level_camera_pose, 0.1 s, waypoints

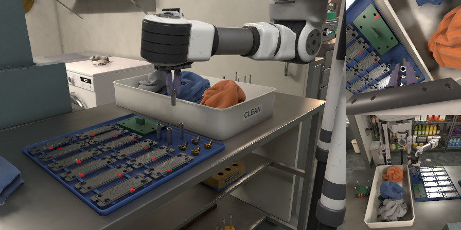R -6 248 953, 0 100 0, 91 0 41, 14. Base. Camera 403, -1 33 94, 100 3 0
R499562488500600500591500541014 B500500500

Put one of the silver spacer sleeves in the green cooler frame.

R506552499499600500591501541007 B500501500
